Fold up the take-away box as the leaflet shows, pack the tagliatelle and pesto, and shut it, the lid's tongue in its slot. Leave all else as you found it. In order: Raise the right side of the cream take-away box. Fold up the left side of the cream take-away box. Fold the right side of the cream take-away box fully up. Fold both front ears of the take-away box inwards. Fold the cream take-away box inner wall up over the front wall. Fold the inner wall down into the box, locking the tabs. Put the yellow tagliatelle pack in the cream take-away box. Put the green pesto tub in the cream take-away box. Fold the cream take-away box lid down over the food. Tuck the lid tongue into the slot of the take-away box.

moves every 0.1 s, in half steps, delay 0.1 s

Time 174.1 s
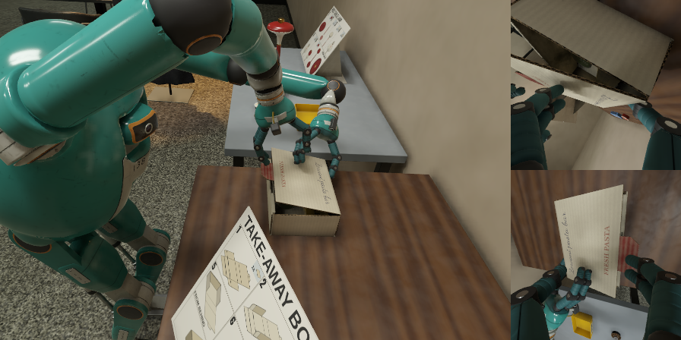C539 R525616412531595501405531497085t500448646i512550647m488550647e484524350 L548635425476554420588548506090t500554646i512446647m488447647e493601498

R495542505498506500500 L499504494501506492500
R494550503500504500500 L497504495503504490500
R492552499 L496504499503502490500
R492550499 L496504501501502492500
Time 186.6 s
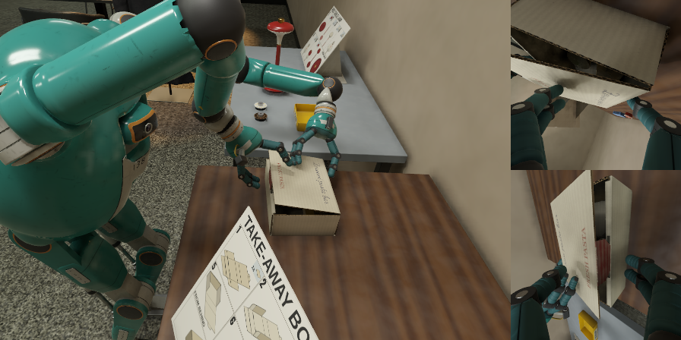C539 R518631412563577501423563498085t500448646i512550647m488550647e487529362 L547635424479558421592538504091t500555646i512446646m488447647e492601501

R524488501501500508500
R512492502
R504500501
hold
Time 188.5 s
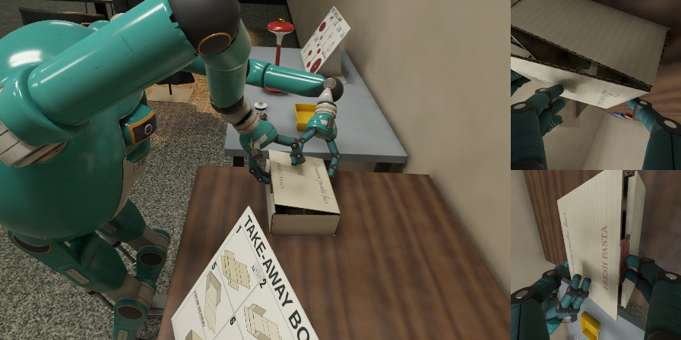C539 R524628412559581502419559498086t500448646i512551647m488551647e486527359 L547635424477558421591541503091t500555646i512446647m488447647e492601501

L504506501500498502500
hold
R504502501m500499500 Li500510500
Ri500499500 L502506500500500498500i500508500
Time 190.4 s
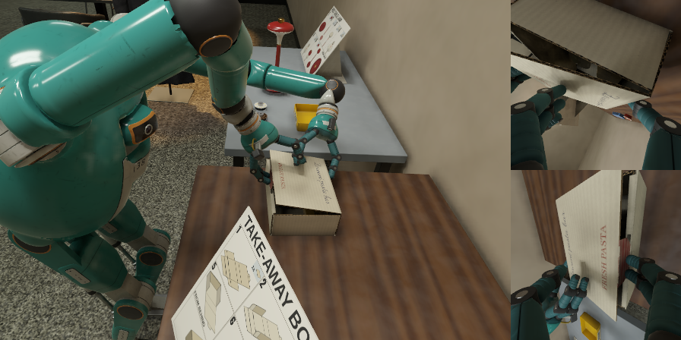C539 R524629412558581502419558498085t500448646i512551646m488551646e486528359 L548635424476556421590544504089t500555646i512450646m488447647e493601499

R506504501i500498501m500498501 Li500496500
R506504499
L500502500
Lt500499500i500500501
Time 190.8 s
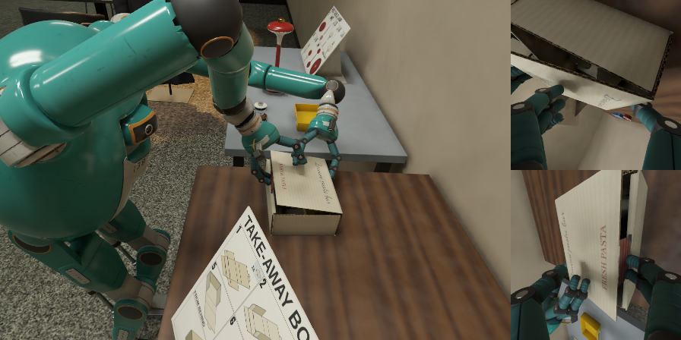C539 R525629412558581502419558498086t500448646i512551647m488551647e487528359 L548636424476556421590544504092t500556646i512446646m488447647e493601499

Ri500498500 Lt500498500i500501500
Li500501500
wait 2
Rm500498500 L500502500500500498500t500498500
L498504500501502494500
R502500500 L498506500501502492500
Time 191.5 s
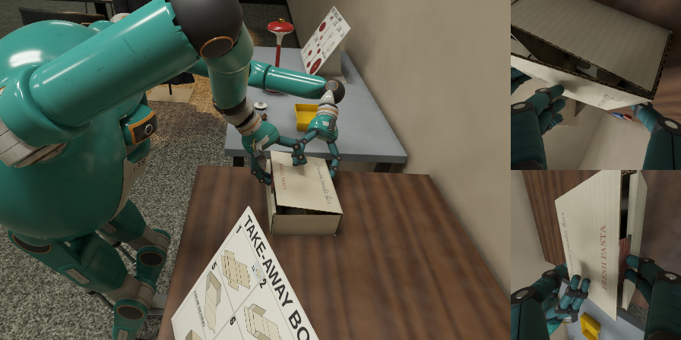C539 R525629412558581502419558498085t500448646i512551647m488551647e487528359 L548636424476556421590543504091t500555646i512447647m488447647e493601499

L498506500503500492500t500498500
R500498500i500497500m500497500 L498506500503500494500
L496506499501502494500
R498500500 L498506500501500494500
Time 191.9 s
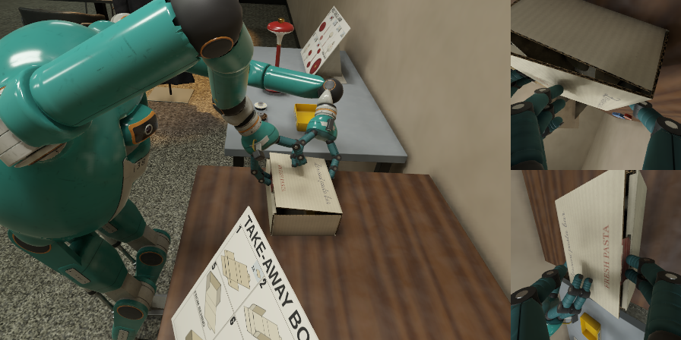C539 R525629412559581502419559498086t500448646i512551647m488551647e487528359 L547636424479559422592539504091t500554645i512446646m488447647e492602501

R496500501
R492498501m500497500 L498504500501500496500
R490498501 L498504500501502496500i500502501
R492500501i500501500m500501500
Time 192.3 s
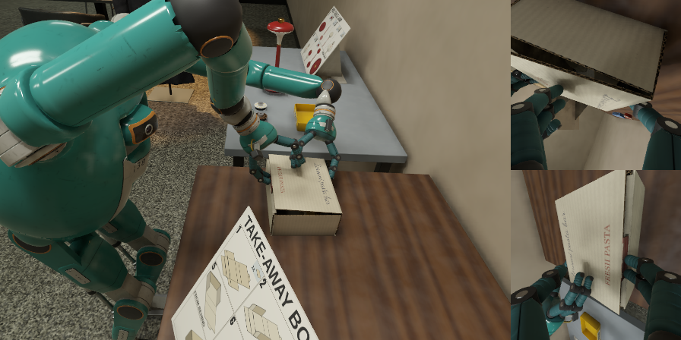C539 R524629412559581502419559498084t500448646i512549647m488549647e486528359 L547637424480559422593536504091t500554645i512446646m488447647e491602502

L500502500500500498500
Ri500502500
hold
hold
R500486498
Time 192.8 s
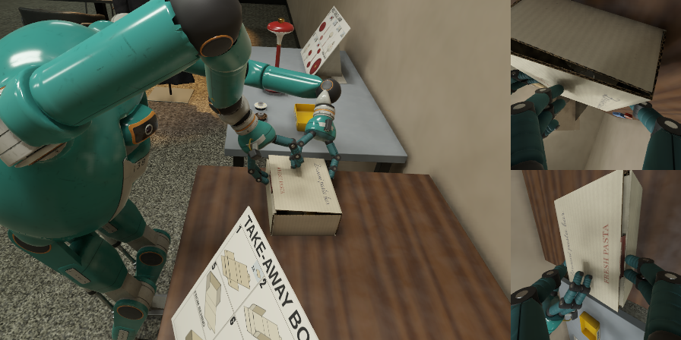C539 R523629413559581502419559498085t500448646i512550647m488550647e486528359 L547637424481560422594535504091t500554645i512446647m488447647e491602502

R503472496499500504500e485476494 Li500503500
R515470494498500516500 L498500500
R532480490498500530500 L498500500500500498500
R542498492499498536500 Lt500499500
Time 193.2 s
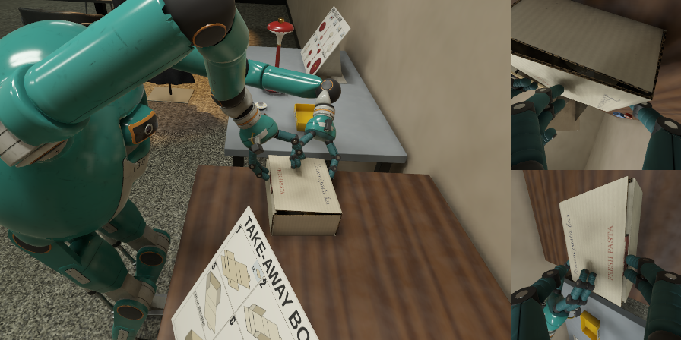C539 R524624412555584501416555497085t500448646i512550647m488550647e484524358 L547637424481560422594535504090t500554645i512447647m488447647e491602502

R539516493501498535500 L500502498500500498500t500499500
R525530497500500526500 L500502500501500496500
R510536499500500514500e517530506 L500502500
R502534502 Li500502500
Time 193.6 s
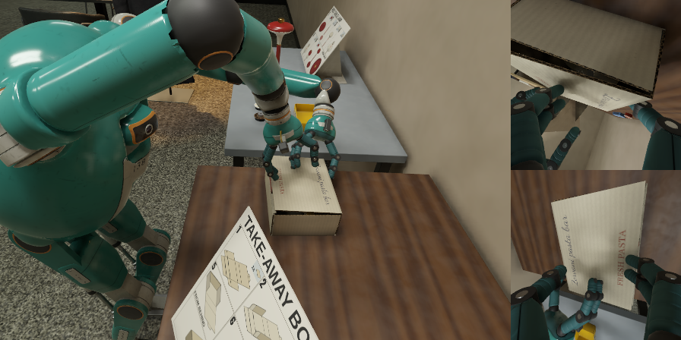C539 R531627410533594501406533497085t500448646i512550647m488550647e488530353 L547637424482560422594534504090t500554645i512446647m488447647e491602503

R500532500 L500502500500500498500t500501500i500501500
R498536498500500500500m500501500 Li500499500
R500536498 L500500500500500498500
R503540496i500503501m500504501
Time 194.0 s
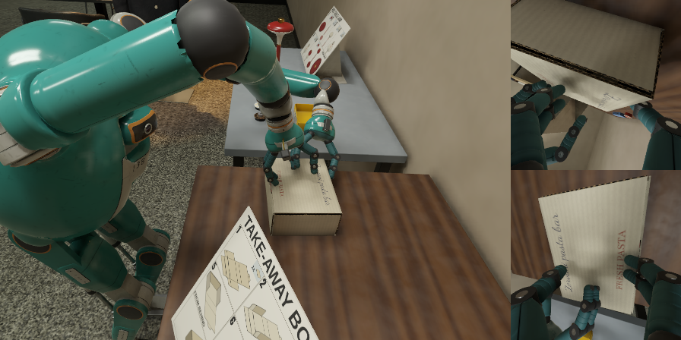C539 R531632411530595501405530497083t500448646i512548646m488548646e489533354 L547637424482561423595532504090t500555645i512448647m488447647e491602503

R503540494i500505501 Li500499500
R505540495i500507502m500507502 Lt500498501
Ri500508502m500509502
Ri500509502m500510502
